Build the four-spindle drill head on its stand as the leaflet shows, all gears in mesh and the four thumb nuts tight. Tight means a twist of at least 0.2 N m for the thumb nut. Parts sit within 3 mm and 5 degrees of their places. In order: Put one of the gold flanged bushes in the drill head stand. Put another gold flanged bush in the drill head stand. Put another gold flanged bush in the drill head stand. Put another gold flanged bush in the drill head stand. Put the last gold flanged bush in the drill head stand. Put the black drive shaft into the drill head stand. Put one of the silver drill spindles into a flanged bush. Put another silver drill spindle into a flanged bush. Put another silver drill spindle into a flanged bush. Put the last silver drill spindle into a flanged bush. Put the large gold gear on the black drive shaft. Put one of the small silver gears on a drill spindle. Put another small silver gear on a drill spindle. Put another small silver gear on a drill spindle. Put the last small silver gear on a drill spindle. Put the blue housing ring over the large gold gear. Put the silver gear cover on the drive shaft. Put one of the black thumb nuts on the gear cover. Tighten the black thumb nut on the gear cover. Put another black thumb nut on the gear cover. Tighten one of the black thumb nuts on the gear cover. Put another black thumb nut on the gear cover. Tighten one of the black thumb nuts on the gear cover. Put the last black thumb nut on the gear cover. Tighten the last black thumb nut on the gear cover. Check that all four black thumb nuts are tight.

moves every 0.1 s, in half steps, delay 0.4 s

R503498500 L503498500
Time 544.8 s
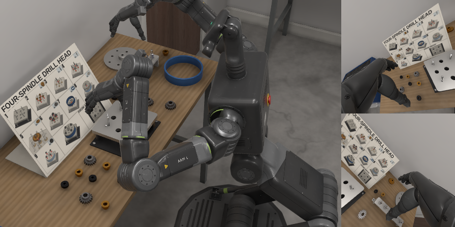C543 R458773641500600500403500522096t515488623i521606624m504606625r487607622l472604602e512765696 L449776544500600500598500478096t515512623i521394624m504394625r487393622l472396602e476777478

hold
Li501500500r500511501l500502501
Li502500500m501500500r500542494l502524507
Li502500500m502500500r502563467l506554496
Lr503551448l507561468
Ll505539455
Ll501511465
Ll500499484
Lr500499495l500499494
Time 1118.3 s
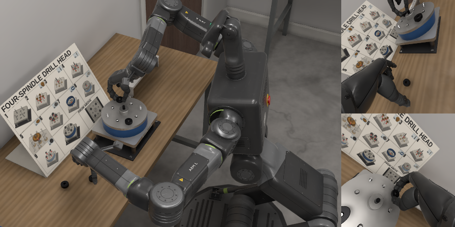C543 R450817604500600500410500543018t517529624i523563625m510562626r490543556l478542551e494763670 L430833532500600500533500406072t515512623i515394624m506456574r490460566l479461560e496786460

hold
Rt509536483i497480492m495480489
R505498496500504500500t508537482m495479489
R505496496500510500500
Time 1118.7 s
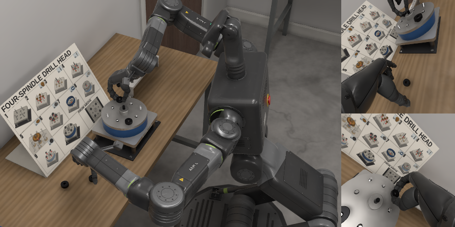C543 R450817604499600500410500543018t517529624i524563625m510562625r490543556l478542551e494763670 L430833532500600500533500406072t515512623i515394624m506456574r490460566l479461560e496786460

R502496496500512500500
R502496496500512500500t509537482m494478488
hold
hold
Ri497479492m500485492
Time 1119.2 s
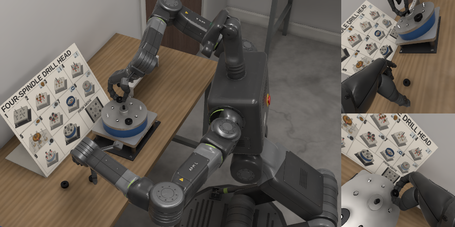C543 R450817604500600500412500547018t517529624i524563625m511562626r490543556l478542551e494762669 L430833532500600500533500406072t515512623i515394624m506456574r490460566l479461560e496786460

hold
Rm502487493
hold
R500496497497502500500
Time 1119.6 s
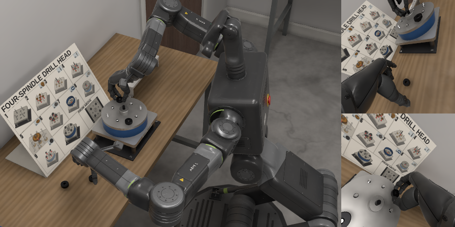C543 R450817604500600501414499551016t516530624i523564625m503558624r490543556l478542551e493762667 L430833532500600500533500406072t515512623i515394624m506456574r490460566l479461560e496786460

hold
hold
R500496494498500501500t507536483i497477491
hold
hold
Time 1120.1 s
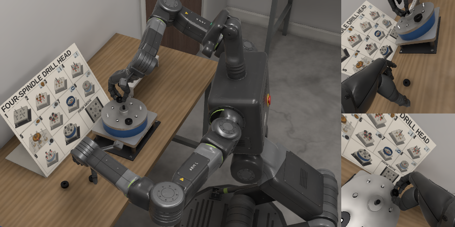C543 R450817604500600500414500551016t517530624i524564626m505559624r490543556l478542551e493762667 L430833532500600500533500406072t515512623i515394624m506456574r490460566l479461560e496786460

hold
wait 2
R503498500500500500500
hold
hold
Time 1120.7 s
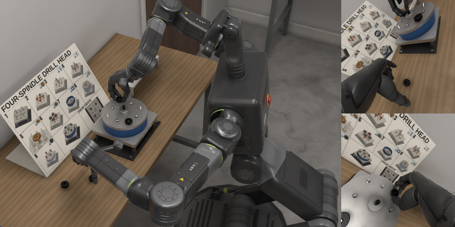C543 R450817604500600500414500552016t517530624i527563626m506559624r490543556l478542551e493762668 L430833532500600500533500406072t515512623i515394624m506456574r490460566l479461560e496786460

hold
R503498503500500500500
Ri493477490m499488494
hold
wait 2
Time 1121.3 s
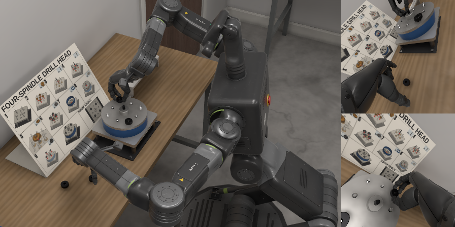C543 R450817604500600501414500552015t517530624i527563626m506558624r490543556l478542551e493762668 L430833531500600500533500406072t515512623i515394624m506456574r490460566l479461560e496786460

R503498503t506531486i496480492m500491496
Rt502514496i498491498m500496499
Rt500499500i500501500m500501500
Rt500499500i500501500
Rt500499500i500501500m500502500
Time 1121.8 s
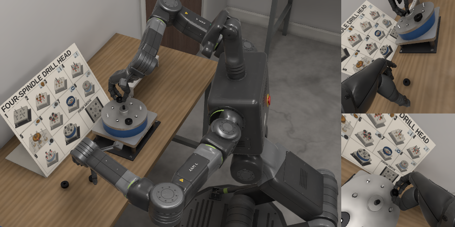C543 R450817604500600501414499551015t517530624i525564626m505558624r490543556l478542551e494762668 L430833531500600500533500406072t515512623i515394624m506456574r490460566l479461560e496786460

Rt500499500i500502500m500502500
Rt500496500i500504500m500505500
Rt499491500i499509500m500512501r500499502l501498503
Ri499507499m501512501r500498506l501498505
Rt499495500m501509501r500499504l500499504
Rm501504500r500497504l500499502
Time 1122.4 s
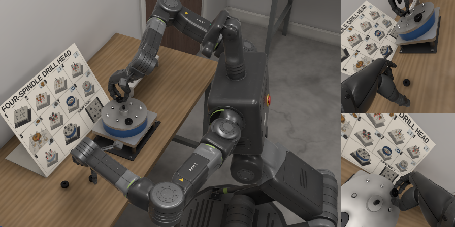C543 R451817605500600501415500552021t517527624i525567626m505560624r490543556l478542551e494762668 L430833532500600500533500406072t515512623i515394624m506456574r490460566l479461560e496786460

Rt499500500r500498504l500500502
hold
Rl500500502
Rr500501502l500500502
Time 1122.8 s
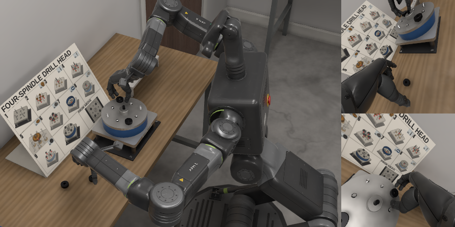C543 R450817605500600501415500552039t516519624i524574625m506572625r490541561l479540555e494762668 L430833532500600500533500406072t515512623i515394624m506456574r490460566l479461560e496786460

hold
Rl500500502
hold
hold
hold
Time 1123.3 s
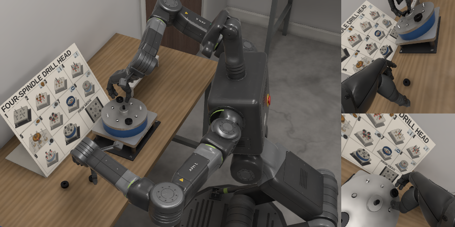C543 R450817605500600501415500552040t515519624i524575625m506574625r490540565l478539558e494762668 L430833532500600500533500406072t515512623i515394624m506456574r490460566l479461560e496786460

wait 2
R502488496498498501500 Lt500499501i500502501
R502476496 L501500502t500496501i500503501
R504462502 L501502502t500493502
R506454516497500500500 L501504502t500490502i500503501m500501498r500499498l500500498
R513454542 L503506503t500495501i499503501m500501500r500499500l500501500
R518460567500500500500t500498500i499501500m500502500 L503508503t501500500i500502500
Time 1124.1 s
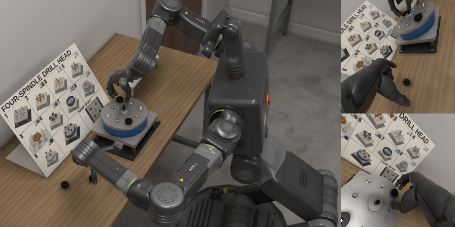C543 R450815604500600500414500551040t515519624i524575625m506574625r490540566l478539560e494762668 L430833532500600500533500406072t515512623i515395624m506456574r490460566l479461560e496786460

R521472577 L503508503t501500501i500503501m500500499r500500499l500500499
R521484580500498500500t500497500i500503500m500503500 L503508503t500500499i500502500m500499500r500501500l500499500
R521492580500496500500t500497500m500503500 L501510502t500494500i500507500
R520494578500496500500i500503500m500503500 L501508502t500493499i500510500m500500501r500500501l500500501
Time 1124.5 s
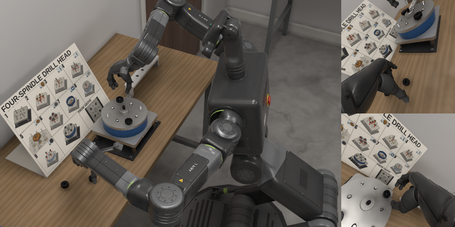C543 R452807609500600499414500551040t515519624i524575625m506574625r490540566l478539560e497759671 L430834532500600500533500406060t515504625i515400626m506457574r490459566l479461559e496786460

R520496578500496500500t500497500i500503500m500503500 L501508502t500492499i500509499
R520496578 L503508503t500491499i500509499
R521498580500498500500t500496500i500503500m500503500 L503510503t500490500i500509500
R521500580500496500500t500498500 L501512502t500497500i500503500
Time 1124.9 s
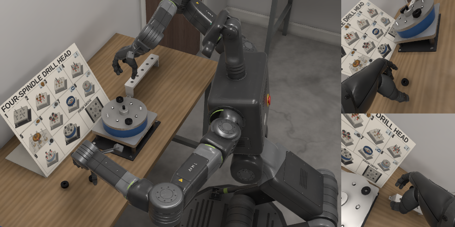C543 R456804626500600499413500549046t515516624i524578625m506578625r490540566l478539560e506759686 L430837532500600500533500406054t515500625i515407626m506456574r490460566l479461559e496787460

R519500574t500496500i500503500m500504500 L501516502t500496500i500504500m500500498r500500498l500500498
R514498562500498500500t500498500m500502500 L501520502i500504500m500500501r499500500l501500500
R511498543t500498500i500502500m500502500 L501518502t500497500i500505500m500500501l500500501
R506498529e526502515 L502512499t500496500i500505500r500500501l500500501
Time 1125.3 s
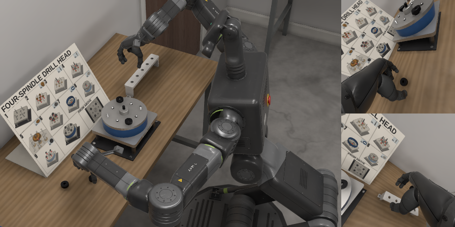C543 R460804642499600499412500548053t515513624i524581625m506581625r490540566l478539560e517763699 L430839532500600500533500406037t515489624i515418625m506456574r490460566l479461560e495787460

R503498516500500500500 L502504499t500496500
Lt500496500
Lt499500500
Lt500497500i500505500m500500498r500500499l500500499
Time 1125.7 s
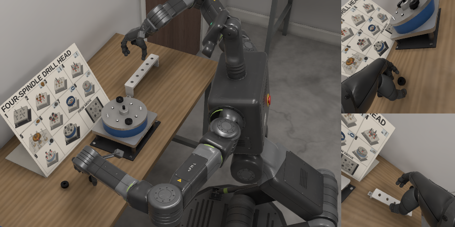C543 R462804653499600499411500546058t515510624i524583625m506584625r490540566l478539560e528768708 L430843532500600500533500406032t515487624i515423625m506457574r490460566l479461560e495788460

Lt500498500i500501500m501500500r499500500l501500500
Lt500496500i500503500m500500499r500500499
Lt500499500i500498500m500500501r500500501l500500501
hold
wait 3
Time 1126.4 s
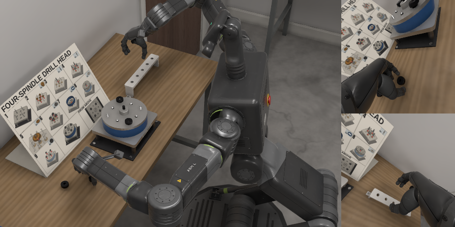C543 R462804655500600499411500546059t515510624i524584625m506584625r490540566l478539560e530768708 L430844532500600500533500406024t515481624i515428625m506457574r490460566l479461559e495788460

L500502500
L498506501
L498508501
L501508502
L503504500
hold
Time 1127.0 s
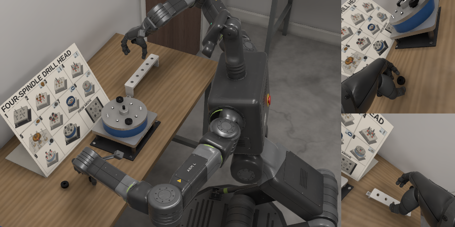C543 R462804655500600499411500546059t515510624i524584625m506584625r490540566l478539560e530768708 L430844532500600500533500406025t515481624i515426626m506457574r490460566l479461560e495789460

Lt500497500i500503500
Lt500495500i500505500
hold
Lt500496500i500505500
Lt500496500i500506500
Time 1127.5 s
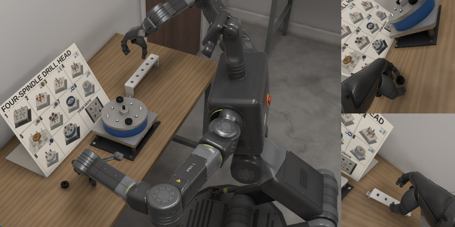C543 R462804655500600499411500546059t515510624i524584625m506584625r490540566l478539560e530768708 L429846532500600500533500406025t515481624i515425625m506457574r490460567l479461560e495789460

Lt500496500i500506500
Lt500496500i500506500
Lt499496500i500507500
Lt500499500i500503499
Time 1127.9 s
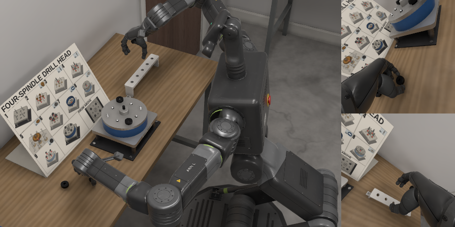C543 R462804655500600499411500546059t515510624i524584625m506584625r490540566l478539560e530768708 L429846532500600500533500406017t515475624i515430626m506457574r490460567l479461560e495789460

Lt500495499i501507498m500500499r500500498l500500499
Lt501490497i502511496m500500497r500500497l501500497
Lt501489497
Lt501488497i501511497m500500497r500500497l501499497
Lt500494499i500506499m500500497r500500497l501500497
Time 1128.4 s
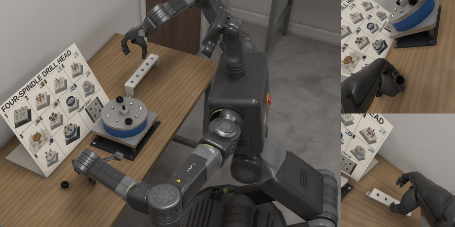C543 R462804655500600499411500546059t515510624i524584625m506584625r490540566l478539560e530768708 L429846532500600500533500406013t515473625i515434626m506457574r490460566l479461560e495789460

Lt500495499i500505499m500500497r500500497l500500498
Lt501494499m500500497r500499498l500500498
Ll500499499
hold
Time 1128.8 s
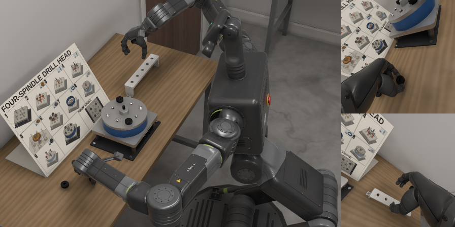C543 R462804655500600499411500546059t515510624i524584625m506584625r490540566l478539560e530768708 L429846532500600500533500406011t515472624i516436625m506457571r490460563l479461557e495789460

hold
L501490502
L501478502
L501460504
L502446509
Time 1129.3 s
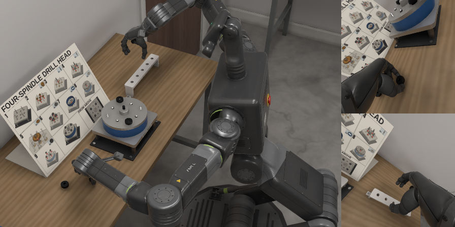C543 R462804655500600499411500546059t515510624i524584625m506584625r490540566l478539560e530768708 L429846532500600500533500406012t515473625i515436625m506456567r490459560l479460554e495789460

L507434520
L510430533e488472510
L511428541e485470513
L511428541
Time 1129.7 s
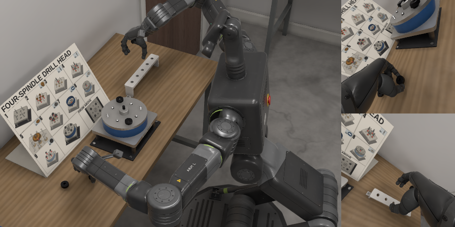C543 R462804655500600499411500546059t515510624i524584625m506584625r490540566l478539560e530768708 L429842532500600500533500406012t515473625i515435625m506456567r490459560l479460554e495788460

L512432545
L510436552
L514448562
L516460571
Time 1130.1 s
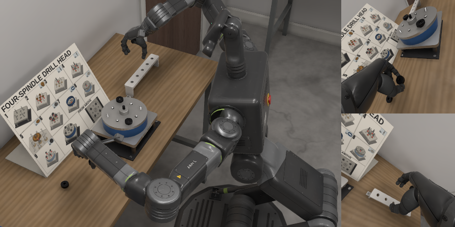C543 R462803655499600499411500546059t515510624i524584625m506584625r490540566l478539560e530767708 L431828538500600500533500406012t515473625i515435625m506456567r490459560l479460554e493783462

Re500502500 L519468577e466468537
L519470577
L519472574
L520474575
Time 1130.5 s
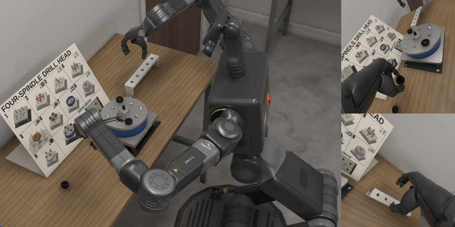C543 R462804655500600499411500546059t515510624i524584625m506584625r490540566l478539560e530767708 L433816549500600500533500406012t515473625i515435625m506456567r490459560l479460554e488779467

L519484577
L516494576e469474550
L512508563
L511516549t500493498
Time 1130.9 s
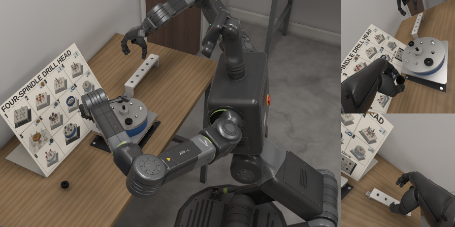C543 R462804655500600499411500546059t515510624i524584625m506584625r490540566l478539560e530767708 L436810564500600500533500406012t515473625i515435625m506456567r490459560l479460554e481773475

L508524528t500494498i501505499
L504520510
L502512499
hold
